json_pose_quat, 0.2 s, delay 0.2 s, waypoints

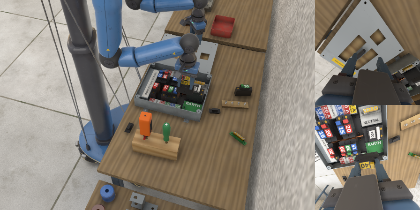R 345 -245 167, 1 0 -100, 94 -34 1, 43. L 436 117 123, 0 0 -100, 29 -96 0, 60. Base. Camera 189 -1118 1102, 2 63 -78, 100 -4 0
{"right": {"position": [0.345, -0.245, 0.167], "rotation": [0.004, 0.819, 0.573, 0.002], "gripper": 0.043}, "left": {"position": [0.436, 0.117, 0.123], "rotation": [0.000, 0.989, 0.146, 0.000], "gripper": 0.060}, "base": [0.000, 0.000, 0.000]}

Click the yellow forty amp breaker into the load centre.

{"right": {"position": [0.352, -0.210, 0.167], "rotation": [0.004, 0.634, 0.773, 0.001], "gripper": 0.034}, "left": {"rotation": [0.002, 0.989, 0.147, 0.004]}}
